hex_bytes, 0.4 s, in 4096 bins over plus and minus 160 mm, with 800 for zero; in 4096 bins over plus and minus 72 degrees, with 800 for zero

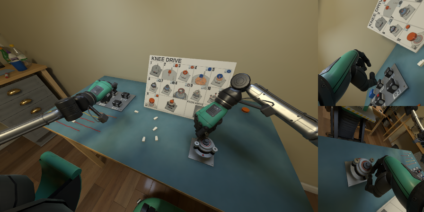R 168 384 238, 0 100 -1, -89 -1 -46, 6, tips 18 31 106, 18 60 107, 6 43 73, -10 40 65, -21 39 59. L -253 313 448, -8 70 70, -52 58 -63, 9, tips 18 -30 107, 18 -64 108, 6 -44 74, -10 -40 66, -21 -39 59. Base. Head 22 36. Camera 453, -3 68 74, 100 5 0

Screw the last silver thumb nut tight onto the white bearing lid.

8127DD81080C7FFCF3FFF81C8A279282176B7A28018027C78008047C48078147CF800800800800800800E8C800800800800800800800800800800800800800800800800800800800800
